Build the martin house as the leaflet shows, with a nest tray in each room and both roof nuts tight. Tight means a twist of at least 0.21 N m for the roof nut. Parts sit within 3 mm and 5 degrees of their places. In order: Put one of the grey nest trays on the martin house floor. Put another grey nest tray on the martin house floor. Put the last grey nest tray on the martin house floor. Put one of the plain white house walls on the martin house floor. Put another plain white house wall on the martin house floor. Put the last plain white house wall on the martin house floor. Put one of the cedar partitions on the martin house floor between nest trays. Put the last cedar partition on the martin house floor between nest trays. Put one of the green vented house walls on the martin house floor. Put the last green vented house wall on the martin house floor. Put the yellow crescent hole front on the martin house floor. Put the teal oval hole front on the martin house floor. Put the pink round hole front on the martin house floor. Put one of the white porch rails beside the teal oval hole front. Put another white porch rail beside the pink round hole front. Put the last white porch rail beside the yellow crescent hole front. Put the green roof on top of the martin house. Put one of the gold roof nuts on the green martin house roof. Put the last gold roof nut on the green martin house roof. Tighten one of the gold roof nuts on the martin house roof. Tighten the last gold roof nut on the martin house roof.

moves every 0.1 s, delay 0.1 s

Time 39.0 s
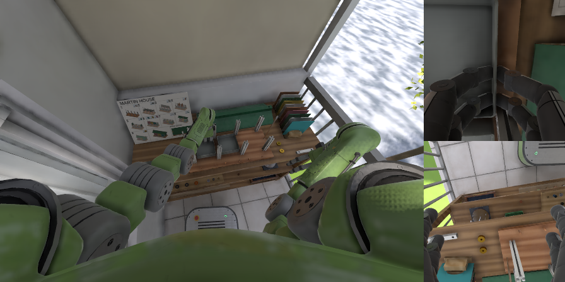C560 R607652304501600501400501492126t518426647i518574647m482574647r482426647e556615254 L494706376500600507479493598000t519506646i518493645m482494646r482506645e470620300

L499502496500499500500
L498501496
L498502496
L498503496
hold
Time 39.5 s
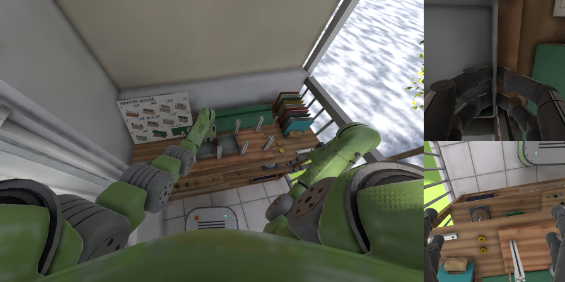C560 R606652304501600501400501492126t518426647i518574647m482574647r482426647e555615254 L494706376500600507478493597000t518506646i518493645m482494646r482506645e470621299

hold
L498504497
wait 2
Lt500483491i500526484m500525486r500476486
Lt500494497i500510496m500509496r500491496
Lt500501500i500499500m500499500r500501500
Lt500501500i500499500
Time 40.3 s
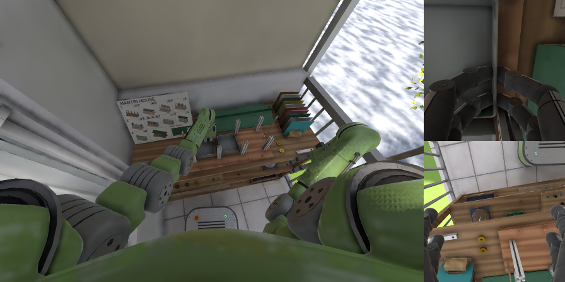C559 R606652304501600501400501492126t518426647i518574647m482574647r482426647e555615254 L494706376500600507478493597000t518507646i518492646m482493646r482508646e470621300

Lt500501500i500498500m500498500r500501500
L498502498t500502500i500498500m500498500r500501500
Lt500506500i500495500m500494500r500505500
Lt500507500i500494500m500493500r500507500
Lt500505500m500495500r500505500
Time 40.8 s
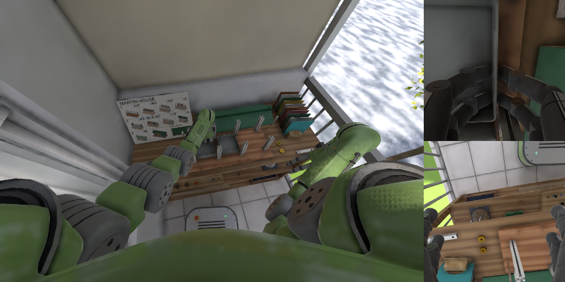C560 R607652304501600501400501492126t518426647i518574647m482574647r482426647e555615253 L494707375500600506478494597008t518512646i518488646m482488646r482511646e470621299

hold
hold
hold
L499490499
L499480499
L499474498
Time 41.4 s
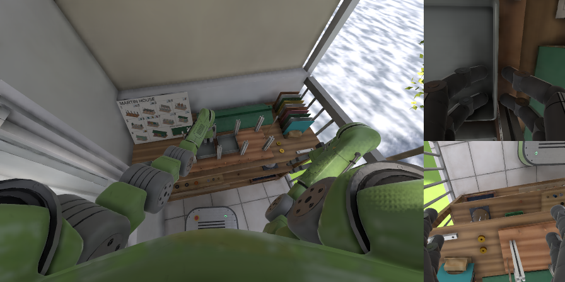C560 R607652304501600501400501492126t518426647i518574647m482574647r482426647e555615254 L494706375500600507478494597015t518515646i518485646m482485646r482515646e469622298

L498470498500499500500
L494464498
L488459498
L482456499499499500500
L476454501499498500500
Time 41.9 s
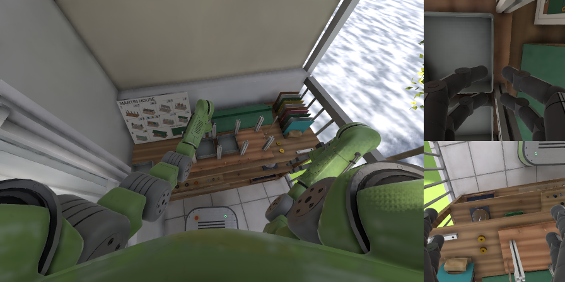C560 R606652304501600501400501492126t518426647i518574647m482574647r482426647e555615254 L491688375500600508477493597015t518516646i518484646m482485646r482515646e467625295

L469457501499498500500
L465463500499498500500
L464471500
L462480500
L458491499499501500500
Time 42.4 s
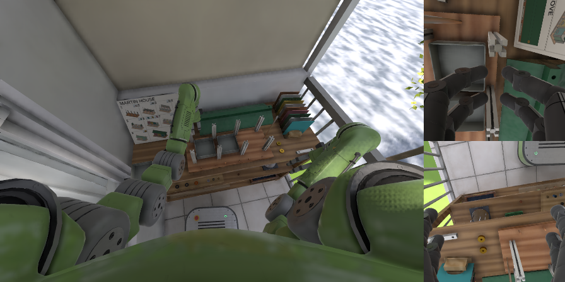C560 R607652304501600501400501492126t518426647i518574647m482574647r482426647e556615254 L473666375501600507474493596015t518516646i518484646m482485646r482515646e459623296

L454500496
L452507490499501501500
L452512485499501501500
L453515481
L454518478500501500500
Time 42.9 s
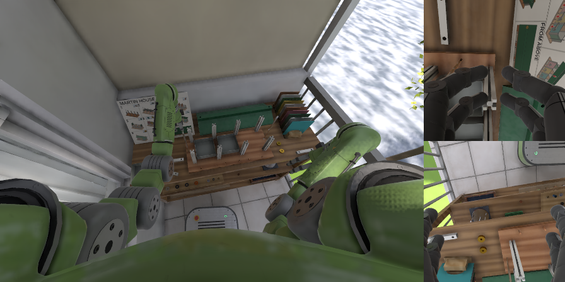C560 R607652304501600501400501492126t518426647i518574647m482574647r482426647e556615254 L451668372501600506476494597015t518516646i518484646m482485646r482515646e451626292

L455521476
L456523474500501501500
L459524472500501501500
L461525471500501501500
L461525471
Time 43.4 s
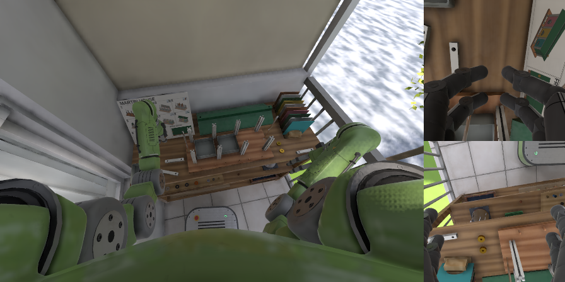C560 R607652304501600501400501492126t518426647i518574647m482574647r482426647e556615254 L425681357501600506478494597015t518516646i518484646m482485646r482515646e442634277

L462525472500501500500
L463525472
L465526472500501501500
L469524475
L474521478
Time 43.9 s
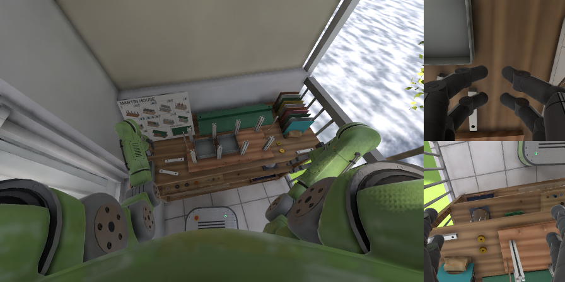C560 R607652304501600501400501492126t518426647i518574647m482574647r482426647e556615254 L405695342501600506480494598015t518516646i518484646m482485646r482515646e438639267

L480515484
L487510488500501501500
L494505494
hold
hold
